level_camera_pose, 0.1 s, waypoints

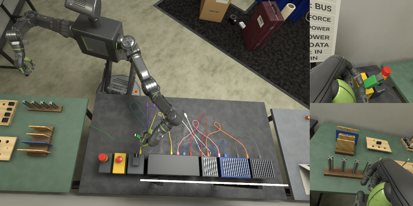R -750 1028 657, 35 93 -14, -35 -1 -94, 4, tips 17 33 106, 18 61 108, 6 44 74, -10 40 66, -21 39 59. L -30 950 199, -79 61 10, 12 -1 99, 0, tips 17 -37 107, 19 -52 108, 6 -45 64, -10 -43 57, -22 -42 52. Base. Camera 1258, 5 92 40, 100 -6 0
R312757414535593486465499406004t500500500i500500500m500500500r500500500l500500500 L493738300421561510512499599000t500500500i500500500m500500500r500500500l500500500 B500500500

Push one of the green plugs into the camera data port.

R312757414535593485465498406004 L490751303430569482474499596000t501492496i501506496m500500499r500500499l501500499 B500499500
